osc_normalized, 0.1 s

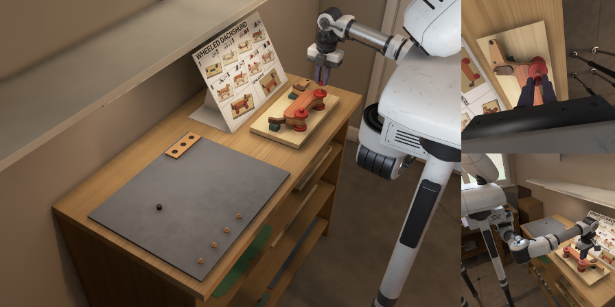R 575 -419 138, 0 0 -100, -100 1 0, 17. Base. Camera 88 900 956, 42 -64 -64, -84 -54 -1

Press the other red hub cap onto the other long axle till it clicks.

[0.000, -0.004, -0.019, 0.000, 0.000, 0.000, 0.84, 0.000, 0.000, 0.000]
